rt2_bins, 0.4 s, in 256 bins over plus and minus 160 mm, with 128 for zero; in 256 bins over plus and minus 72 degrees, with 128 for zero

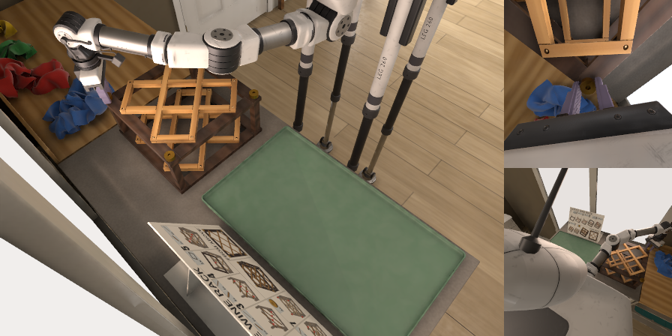R 822 -333 174, 0 0 -100, 57 82 0, 26. Base. Camera 1024 527 934, -35 -41 -84, -72 70 -4

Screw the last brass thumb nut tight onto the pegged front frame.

0 127 128 128 128 128 128 160 128 128 128
